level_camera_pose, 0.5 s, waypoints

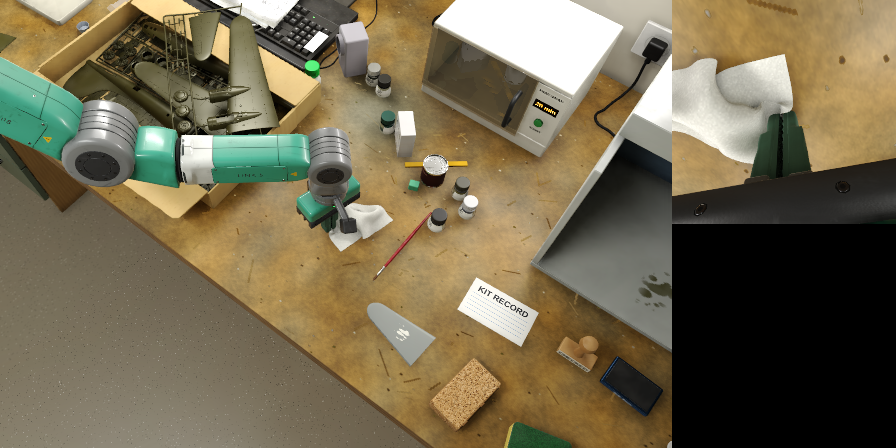R 1 1035 569, 0 100 0, -80 0 -60, 2. Camera 1048, 1 88 48, 100 -1 0
R500759392500600500420500440002

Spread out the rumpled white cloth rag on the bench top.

R501747393500600500421500439001
